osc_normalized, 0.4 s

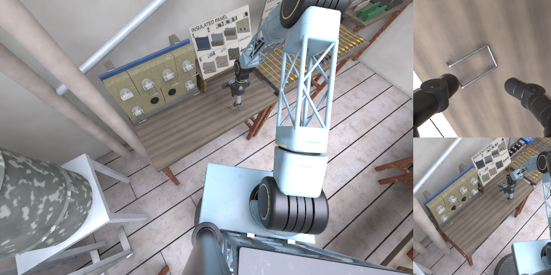R 716 128 101, 3 3 -100, 96 28 3, 54, tips 0 -40 176, 30 122 159, 0 37 178, -30 125 157. Base. Camera 0 212 1014, 41 6 -91, 14 -99 0

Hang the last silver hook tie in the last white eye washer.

[0.021, 0.028, -0.019, -0.196, 0.133, -0.377, 0.30, 0.000, 0.000, 0.000, 0.000, 0.000, 0.000, 0.000, 0.000, 0.000, 0.000, 0.000, 0.000, 0.000, 0.000, 0.000]
